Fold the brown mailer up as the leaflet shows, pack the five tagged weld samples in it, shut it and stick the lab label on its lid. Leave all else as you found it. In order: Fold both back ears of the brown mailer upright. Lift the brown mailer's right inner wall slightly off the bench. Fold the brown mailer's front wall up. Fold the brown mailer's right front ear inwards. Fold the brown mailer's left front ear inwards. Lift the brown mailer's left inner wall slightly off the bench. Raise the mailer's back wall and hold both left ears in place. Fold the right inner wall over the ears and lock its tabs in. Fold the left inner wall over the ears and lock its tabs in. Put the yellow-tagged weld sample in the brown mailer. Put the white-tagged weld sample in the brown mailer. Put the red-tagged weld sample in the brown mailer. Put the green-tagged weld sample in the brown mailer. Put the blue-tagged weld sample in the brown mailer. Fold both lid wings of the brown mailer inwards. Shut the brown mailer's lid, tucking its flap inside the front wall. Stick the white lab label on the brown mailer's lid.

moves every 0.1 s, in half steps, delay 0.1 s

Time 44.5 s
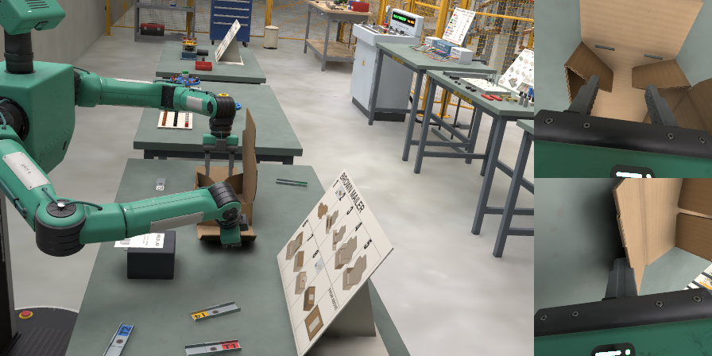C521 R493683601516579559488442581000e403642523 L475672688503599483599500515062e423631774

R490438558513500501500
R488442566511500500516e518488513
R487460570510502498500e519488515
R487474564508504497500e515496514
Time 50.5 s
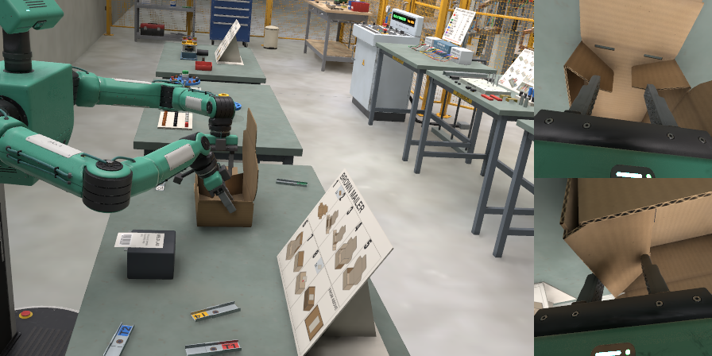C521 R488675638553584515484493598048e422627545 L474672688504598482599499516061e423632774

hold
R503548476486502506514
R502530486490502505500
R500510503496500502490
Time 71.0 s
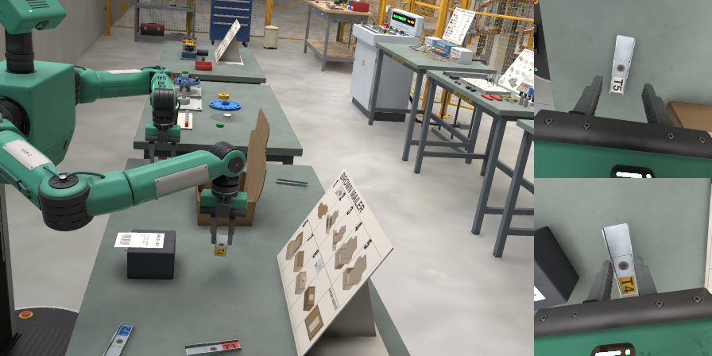C521 R485670575500600500600500506029e406627523 L426672704500600499599500511055e405623795

R492480629500418500500
R492480626501418501500
R492482623501418501500
R491482625500418500500
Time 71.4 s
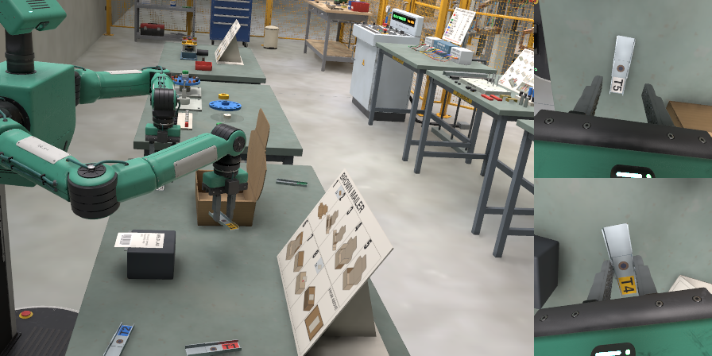C521 R484666601500600500579500561029e416625535 L426672704500600499599500511055e405623795

R491480625500418500500
R491480625500418500500
R491480625500416500500
R489480626501416499500
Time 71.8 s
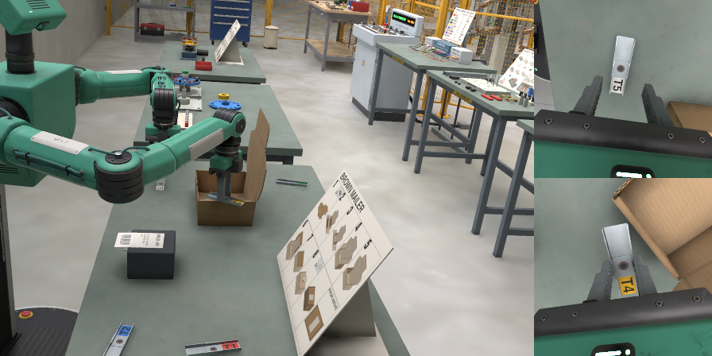C521 R482663627500600499531501595029e426623551 L426672704500600499599500511055e405623795

R490482619503424500500
R494488574500452500500
R495494526
hold
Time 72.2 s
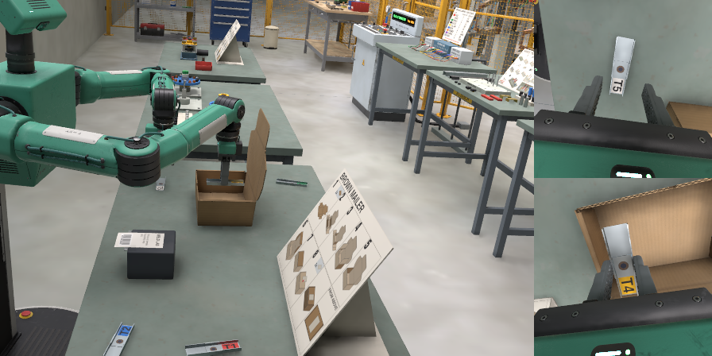C521 R481660648500600499487501599029e432620569 L426672705500600499599500511055e405623795

R498498493503500500500
hold
hold
R497498500
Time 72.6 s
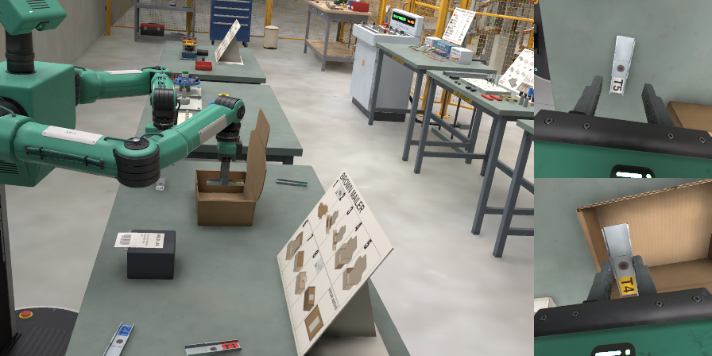C521 R481660647500600500487500599029e432620569 L426672704500600499599500511055e405623795

hold
R496498496
R495498493
hold
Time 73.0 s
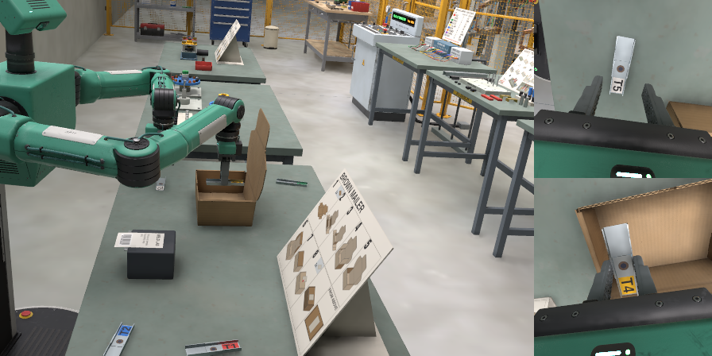C521 R481660647500600500487500599029e432620569 L426672705500600499599500511055e405623795

hold
hold
R500532497 L497526497
R500564497 L496556496501498499500
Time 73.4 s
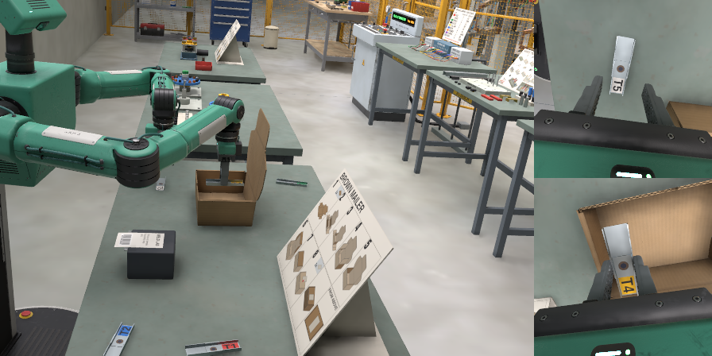C521 R481660647500600500487500599029e432620568 L426672705500600499599500511055e405623795

R501584499 L496570496
R503582500 L497564494500498500500
R503580500 L498548496
R501574499 L497530497500500500464
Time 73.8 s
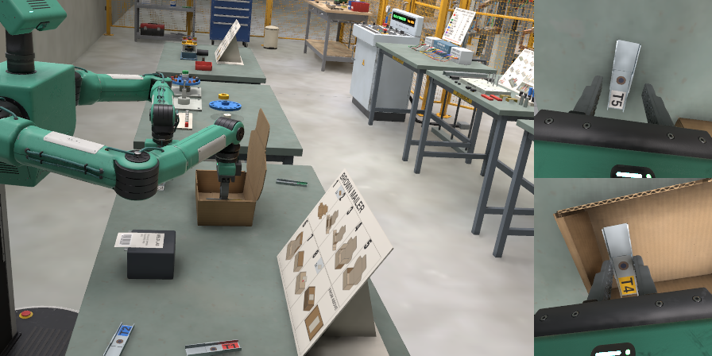C521 R481678647500600500487500599029e432628568 L426686704500600500599500512055e405629794

R500554497 L499512499
R496530496500500500515
R496512496500500500509 L499498499
R497502497
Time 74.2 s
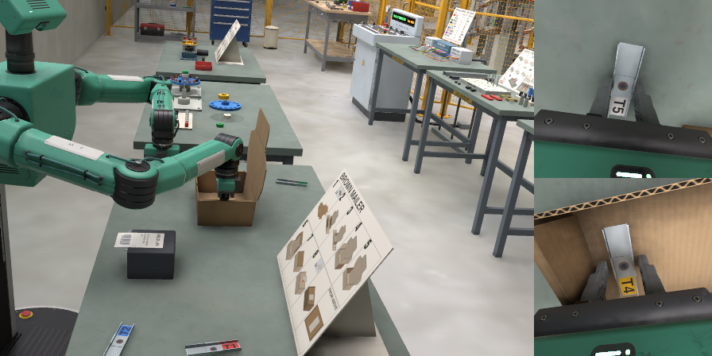C521 R481688646499600500487500599044e431633568 L426689704500600500599500512029e405631794

hold
L499490499500498500500
L504454496500494500500e508476497
R499490499 L514416491501486499500e519460488
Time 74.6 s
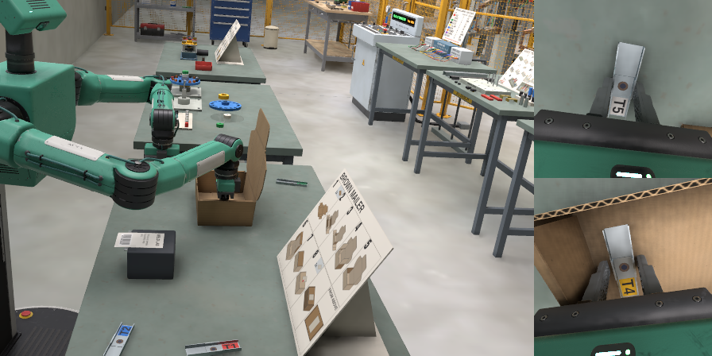C521 R482688646499600500487500599038e431634568 L426688704500600500599500513029e405631794

R497452497 L536404479501462499500e533456476
R496410499 L557414465500436500500e547462459
R497388500 L573428456500420500500
R497392492500504500517 L582438453500414500500
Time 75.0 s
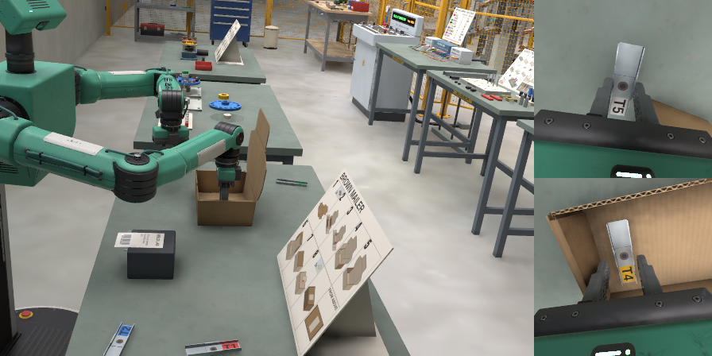C521 R481676646500600500487500599038e431629568 L435670699500600500590500544029e411623790

R500420456500522500500 L587450456500414500500
R501454416500544500500 L593462458500414500500
R501486387500560500500 L597478459501414499500
R502502377500566500500 L600488462501414499500e542490440
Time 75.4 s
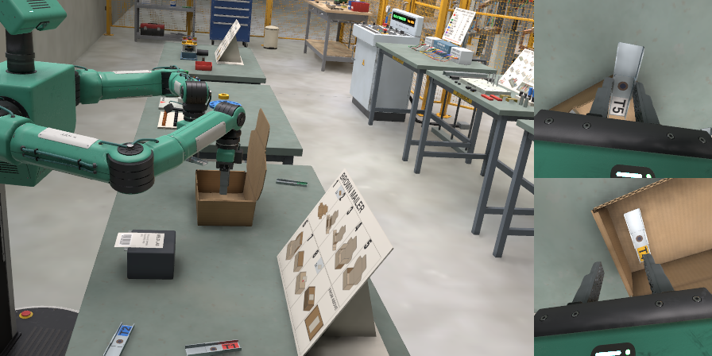C521 R482662635500600500508500600055e430621561 L454660690499600500547500588029e421618778

R504510375500568500500e461516418 L603494465500414497500e539490438
R502508377500568500500e459518424 L598498465500418497500e534490436
R499508377500568500500 L563500476500448497500e524500457
R499506374500568500500 L522500491500480497500
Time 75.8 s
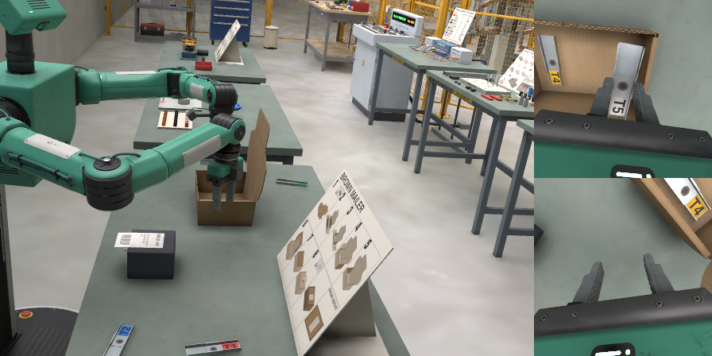C521 R483664610500600500554500584055e422624543 L475660683499600500490500599029e429616765

R499506374500566500500 L499500501
R502504374499566501500
R504506375499568501500
R501510378500568500500
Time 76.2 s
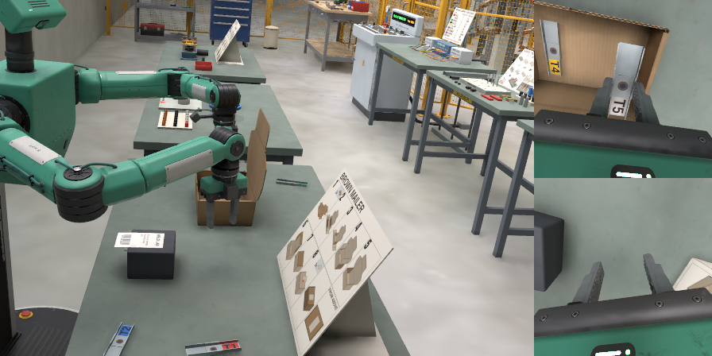C521 R484666583500600500587500549055e411624529 L476660683500600500486500599029e430616763

R500508380499568499500
R498506378499566499500
R501504378499566499500
R502504380500568500500 L499498501
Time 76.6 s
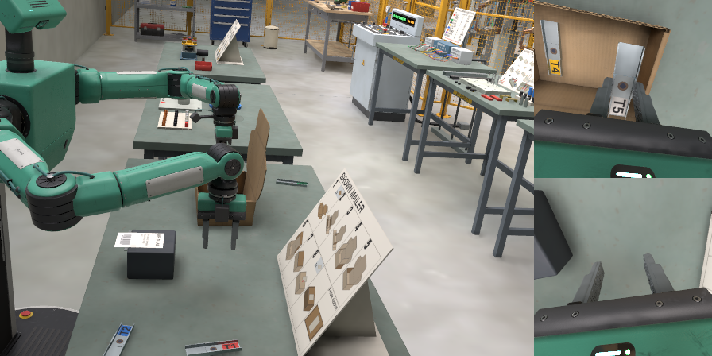C521 R484668557500600500600500502055e402625519 L476660683500600500486500599029e430616763

R504502381500568500500
R502502380500566500500
R501504378499566499500
R498508376497568500500
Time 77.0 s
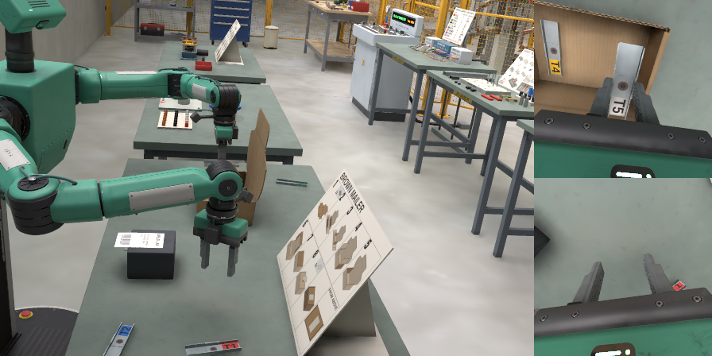C521 R485669532500600501589500455055e395625513 L476660682500600500486500599029e430616763

R499510377497568500500
R502510377499568499500
R502508377499566499500
R501506387499562499500
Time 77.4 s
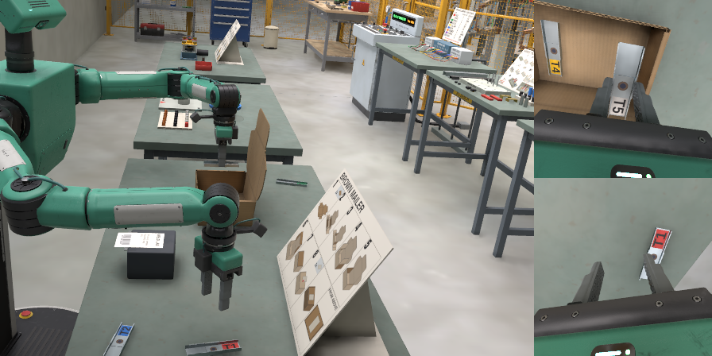C521 R486672506500600500557500418055e393625511 L476660682500600500486500599029e430616763

R500502429499540499500
R500500476
hold
hold
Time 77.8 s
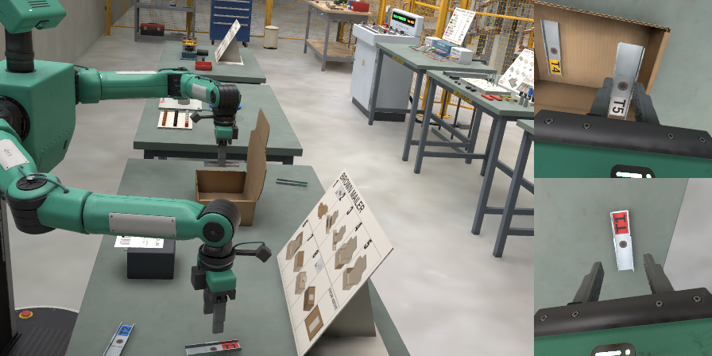C521 R486673493500600500536500407055e395624513 L476660682500600500486500599029e430616763

R497496503
R496496502500500500500
R497496503 L497498503
hold
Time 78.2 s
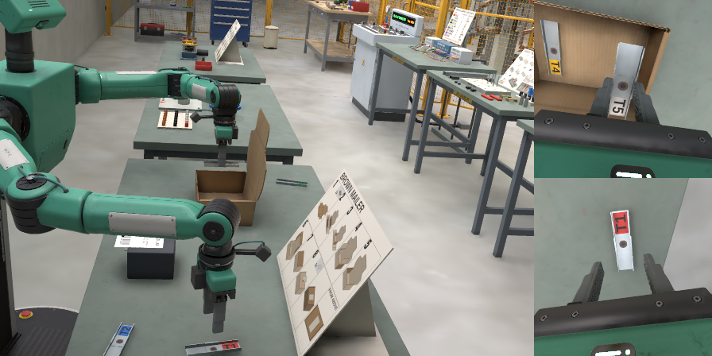C521 R486673493500600500536500407055e395624513 L476660682500600500486500599029e430616763

L499498504
hold
hold
hold
R500524500500504500500 L496532504
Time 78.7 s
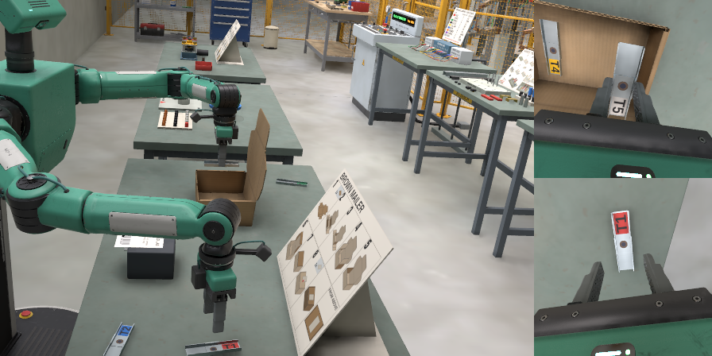C521 R486673493500600500536500407055e395624513 L476660683500600500486500599029e430616763

R501552499500506500500 L496566504
R504572498499508501500 L499586504
R503568500 L499584501
R500550503499504499500 L497582500e499536499
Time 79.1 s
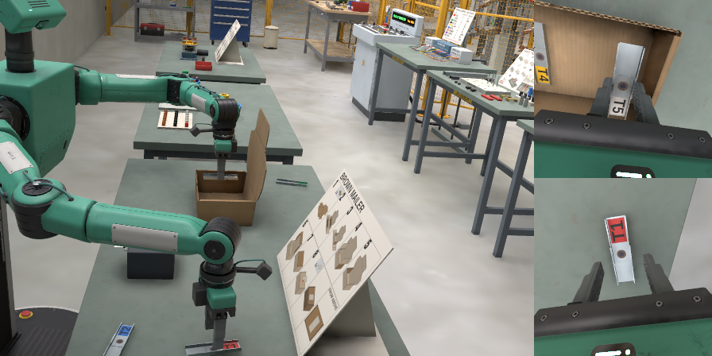C521 R487684492499600500532500405055e396627514 L476673683500600500486500599029e430622764

R496526502500502497463 L499576499e501532493
R496508502 L499554499
R499498501500500500500 L497534500500500500514
L497514503500500500509
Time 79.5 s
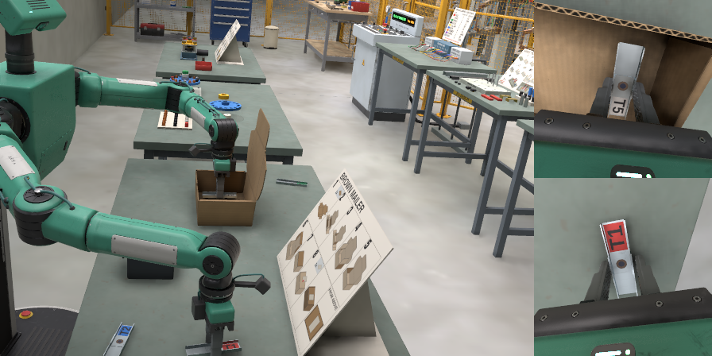C521 R487690492500600500531500405029e396631515 L476687683500600500486500599030e429629763

hold
L499498501
R497490503
R498456511500496500500
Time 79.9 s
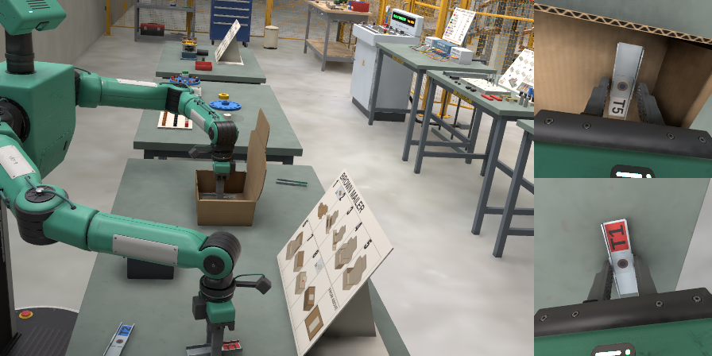C521 R488690492500600500531500405029e397631515 L476688683500600500486500599038e429630763

R498420526500488500500 L499490501
R494422563500470500500 L497452503
R490446599500452500500e487480488 L497410506
R490468619500440500500e493490493 L499388504
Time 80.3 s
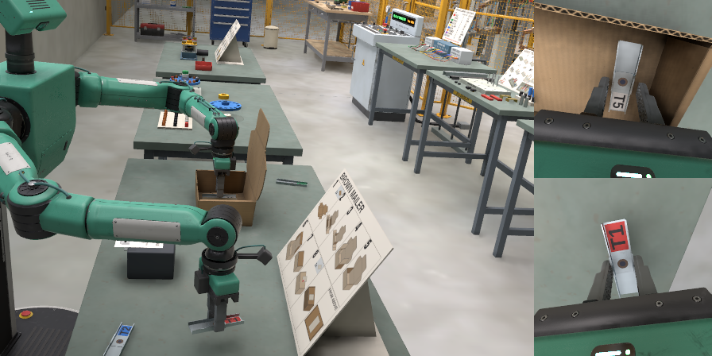C521 R487677501500600500545499411029e395627513 L476682683500600500486500599038e430628763

R494474625501438501500 L502392507500500500517
R495480626501438501500 L511410538500504497500
R495482626501438501500 L520430576500506494500
R494480625500438500500 L525452605500508494500e465474558
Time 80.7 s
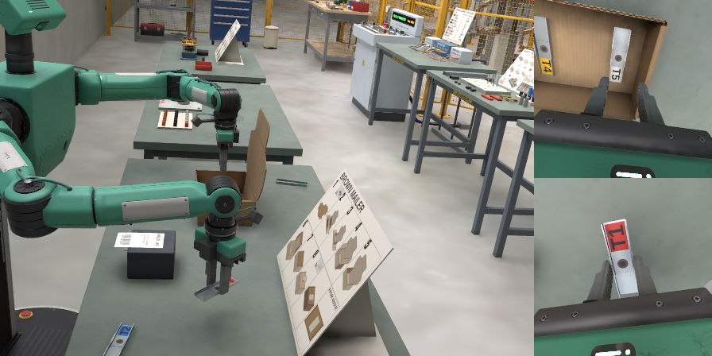C521 R486672526500600499579499438029e393626512 L478662688501600500488500599038e429619765

R494478625500436500500 L530464615500508494500e461482560
R493482622501436501500 L533472620500508492500e458488560
R495484621501438501500 L536476620500508492500e457492555
R493484622500438500500e542496537 L539478620500510492500
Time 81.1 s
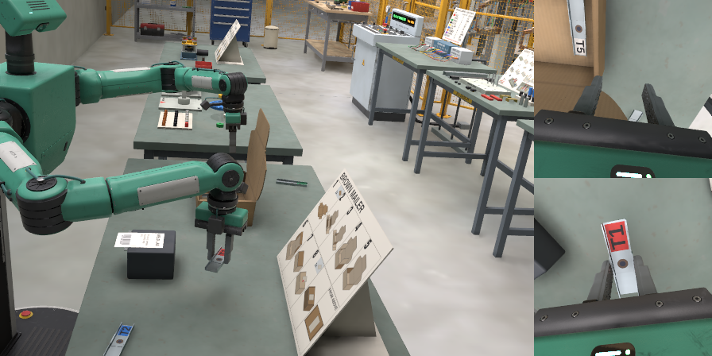C521 R485669551500600500598500479029e398626515 L485655711506600500494501600055e421615779

R492484623500438500500e544494541 L543484616501510493500e466502537
R494480625501438501500 L564498592501510490500e488508513
R494486625501438501500 L584526562501512490500e514518485
R498480623500438500500 L603538519501512490500
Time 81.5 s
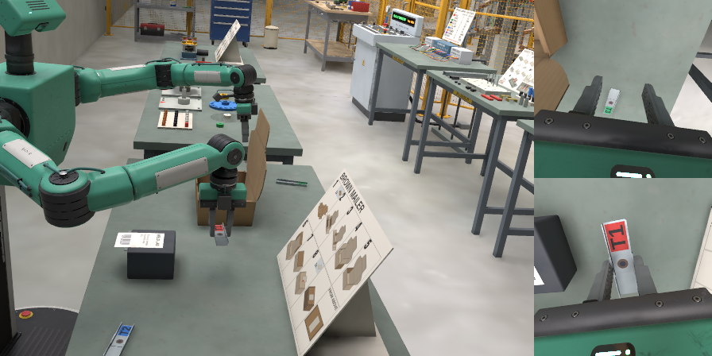C521 R483666577500600499597500524029e407625523 L496654733512599499502501600055e414614787

R496474622500438500500 L609546489501510490500
R492480618500438500500 L609554473501508490500
R492478618501440501500 L609554470501508490500
R490482619501438501500 L608554469501510490500e561520393
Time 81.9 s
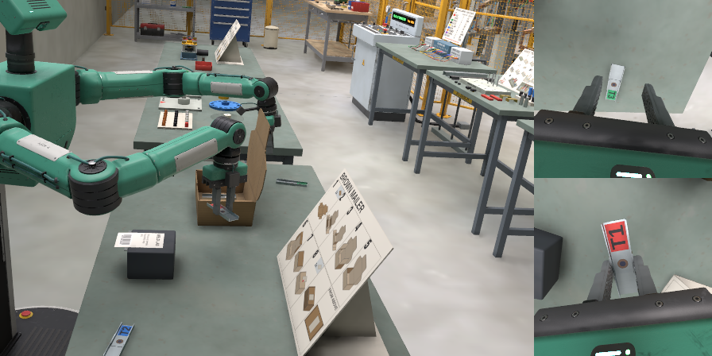C521 R483662602500600499577500564029e417623535 L519664732517598497509501600055e423618775

R490486619501438499500 L598552471501508490500e558514387
R490492619501438499500 L560530479501504493500e537512419
R492494621500438500500 L519510488501502496500
R491496622500438500500
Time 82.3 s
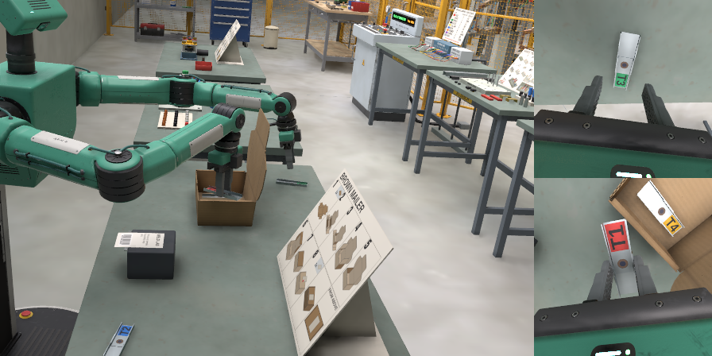C521 R482660627500600500541500591029e426621551 L536673728521598497514500599055e433621757

R489498624501438499500
R493500622501438499500
R496500611500442500500 L498498496
R496500570500464500500
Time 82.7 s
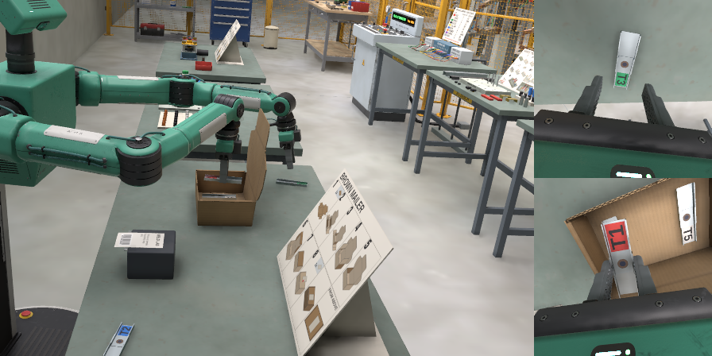C521 R480660653500600500497500600029e433620571 L535673728522598497514500599055e433621756

R495498526
hold
hold
hold
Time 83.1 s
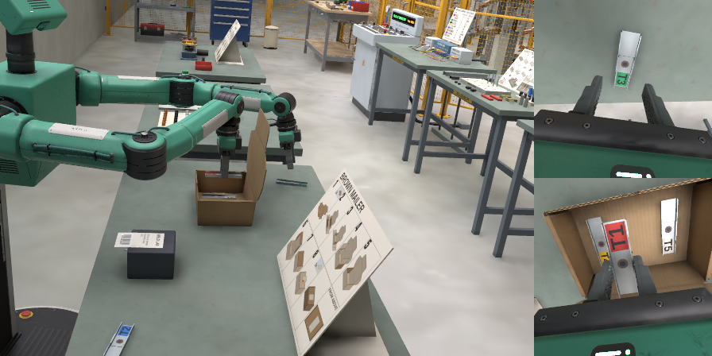C521 R480660659500600500487500599029e434619579 L535673728522597497514500599055e433621756

hold
R496534499 L500526500
R494568497 L503552500
R497586497 L503570500
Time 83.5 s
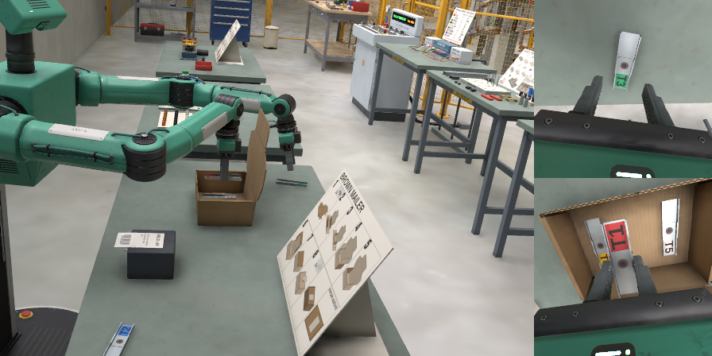C521 R480665659500600499487501599029e434620579 L536676728522598497514500599055e433622756

R500580497 L504562501
R500580497 L501546501
R498578496 L497526500501500499463
R498558496 L496510499
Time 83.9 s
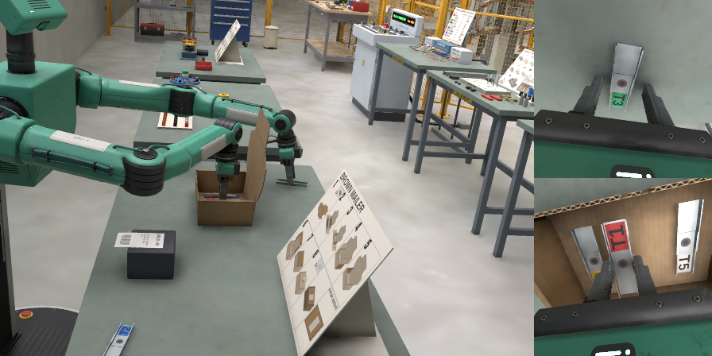C521 R480682659500600499487500599029e434629578 L537688728522598497514500599055e434629753

R497532497501498499515
R497512497501498499509
R499502499500500500500
R499498499
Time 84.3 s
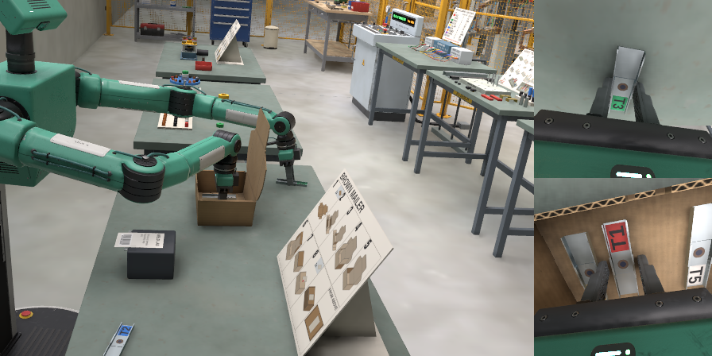C521 R480689658500600500486500599038e433634578 L537689728522597497514499599029e434630753

L497490497
L494454497
R499490499 L489412498e503456508
R497450500 L466390493499496499500
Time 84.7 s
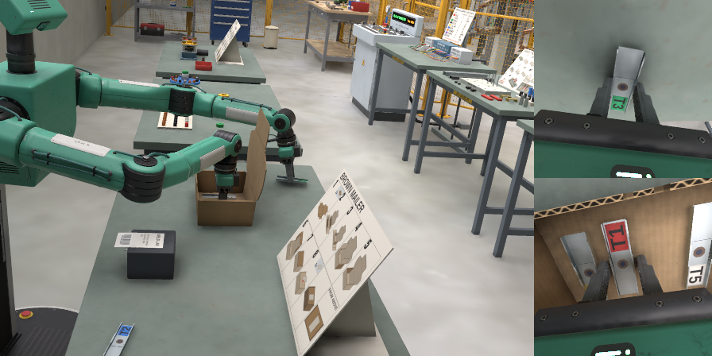C521 R480689659500600500486500599038e433634578 L537684728522597497514499599029e434628754

R496408502 L441392487
R494386500 L426400486499494501500
R493390490500502500517 L423404483500494503500
R487416452500514500500 L423406480500492503500e477458539
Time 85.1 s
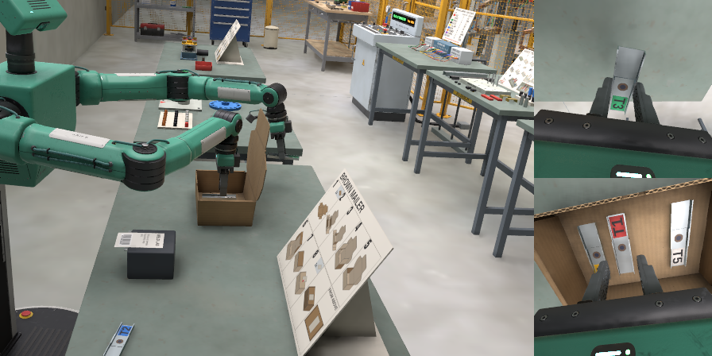C521 R480671659500600500486500599039e434626578 L525663726523597498510500599029e429619766

R478444415500526500500e484488426 L423406480500494500500
R476472385500534500500 L423406480500494500500
R474492375501538501500 L423410480499494501500e478468526
R474494375501540501500 L424408482500494503500e484462518
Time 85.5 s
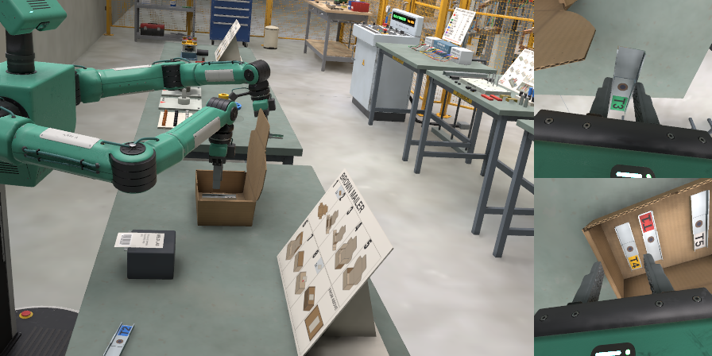C521 R476661641501600500505500600055e431621564 L509644722523597499506500600029e423611775

R470494377499540501500 L420408480500492503500e484462515
R470492377499538501500 L418412473500492500500e485462510
R468494375500538500500 L419424466500492500500
R470496374500538500500 L428466442500492503500
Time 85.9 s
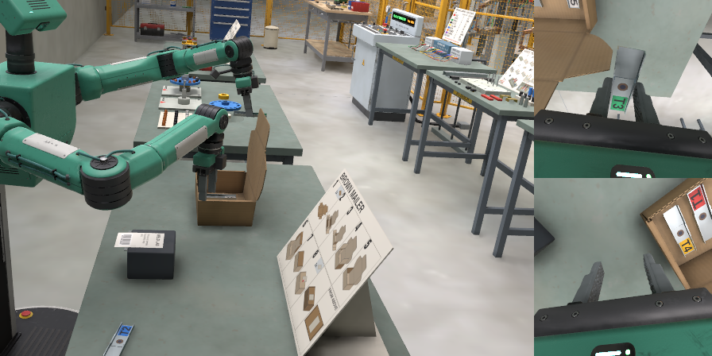C521 R470660615500600500533500594055e421623542 L493626718523597500500500600029e418603780

R470498374499540501500 L443512420500492503500
R471500378499540501500 L464554409499492501500
R471500378500538500500 L478572412500492500500
R467502380500538500500 L482580413500494500500
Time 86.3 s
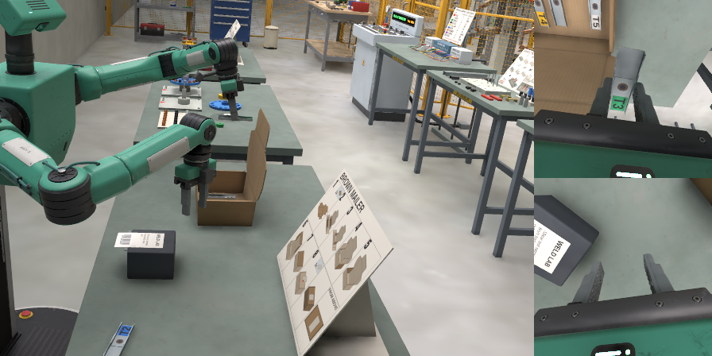C521 R464660589500600500558500581055e406623523 L484630702522597501494500600029e421602777

R464504380500538500500 L481578412500494500500e536524449
R464510380499538501500 L482580413499494499500
R466514381499538501500 L482580413499494499500
R466518381500540500500 L484582414497494500500
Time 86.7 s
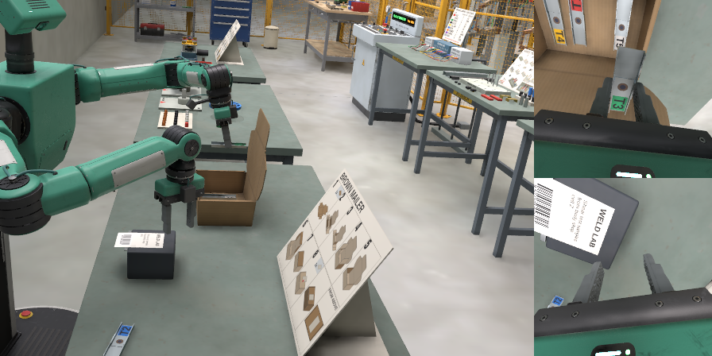C521 R458662564500600500578500562055e388623508 L480647684523597503490499599029e428608767

R467516380500540500500 L486576421499494501500
R466518381500538500500 L490550449500496500500
R464516382500538500500
R462514385497538500500
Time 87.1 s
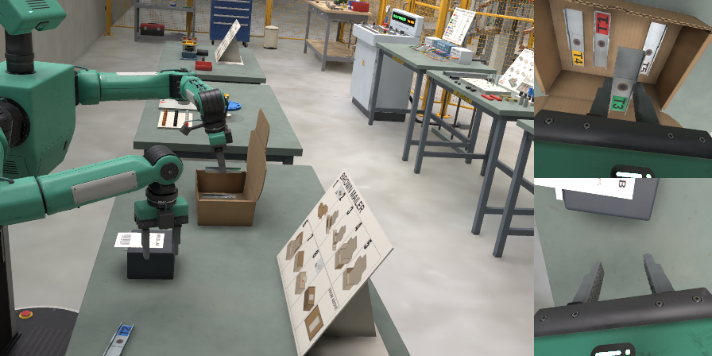C521 R451666538500600501593500538055e370623499 L479660670522597504486499599029e434615756

R462514385497538500500
R464518382500538500500
R466520378500540500500
R464518380500540500500
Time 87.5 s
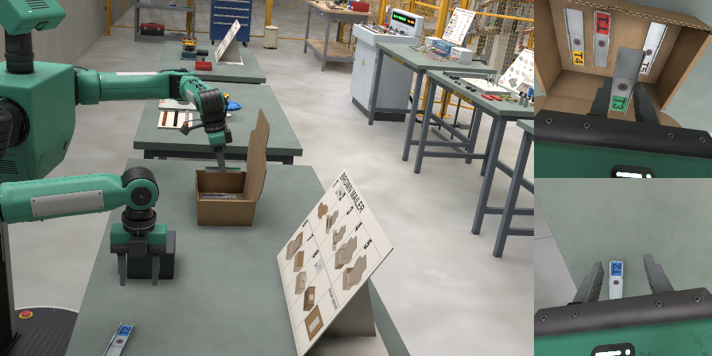C521 R444670514500600501599500510055e354622495 L478660670522597503486500599029e434615756

R467514391499536499500
R479506431497522500500
R492500476
hold
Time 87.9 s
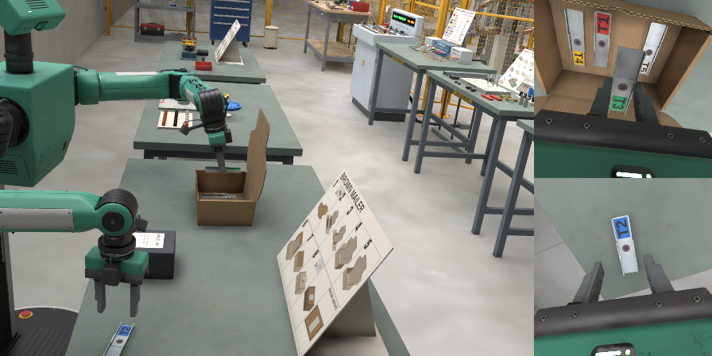C521 R439673495500600500599500489055e346620494 L478660670522597503486500599029e434615756

hold
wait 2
R499496504
hold
R499496504
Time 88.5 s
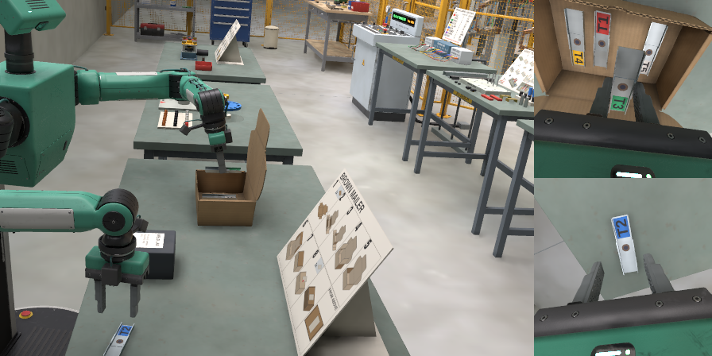C521 R439673495500600500599500490055e346620494 L478660670522597503486500599029e434615756

hold
hold
R499524501 L497532503
R500552500500496500500 L497566503e499528501
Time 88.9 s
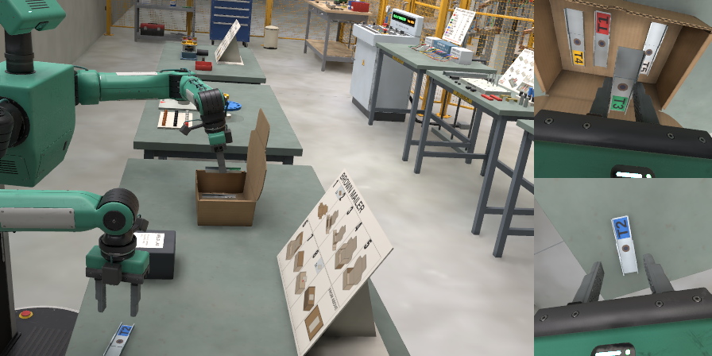C521 R439673495500600500599500490055e346620494 L478660670522597503486500599029e434615756

R501570501500494500500 L497584503
R501564501 L499576504
R499548501 L497578503
R497526500500498500463 L497574503
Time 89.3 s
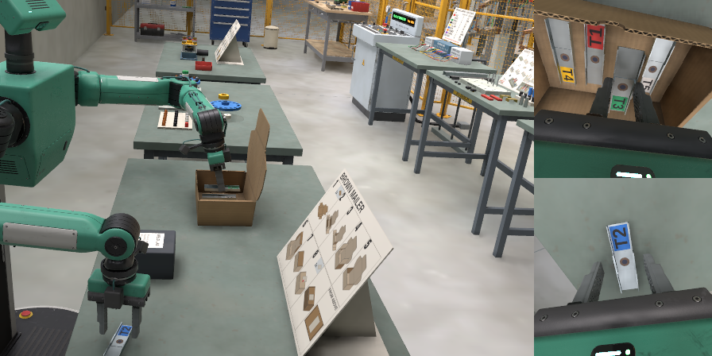C521 R440687495500600500600500492055e347622494 L478677671522597503486500599029e433622756

R499510501 L497554503
L497532503500500500515
L497512503500500500509
hold
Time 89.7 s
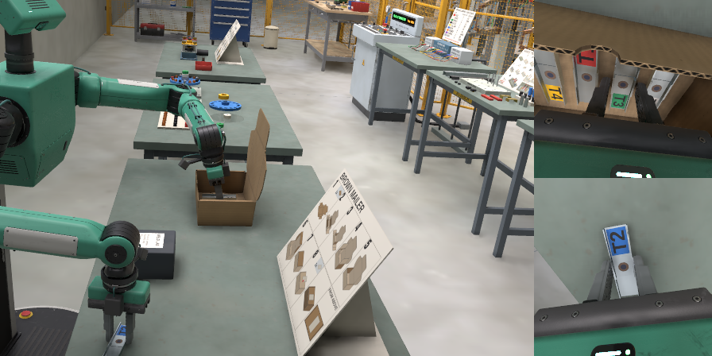C521 R440689495500600500600500493029e347623494 L478688671522597504486500599039e433629756

hold
R497490503
R500454508e504490498
R506416520499496499500e506486500 L499492501
R515412552499488499500e520490502 L497458503e503476500
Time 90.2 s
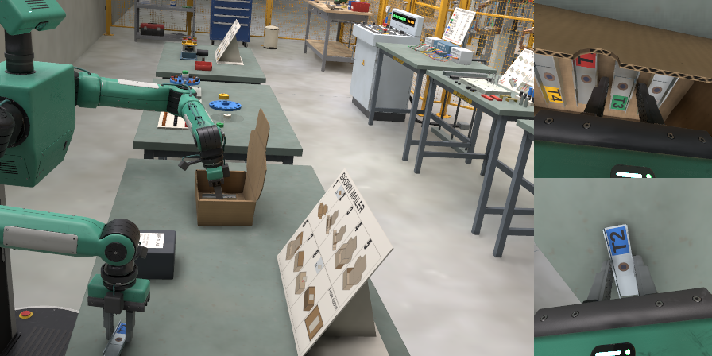C521 R440686495500600500600500493029e347622494 L478688671522597504486499599038e433629756

R522432585500480500500 L496420504e503458503
R530448606501476501500 L499396504e503446503
R533454612501474501500 L502394504499502499518e503448500
R534456613500474500500 L510394501497508497500
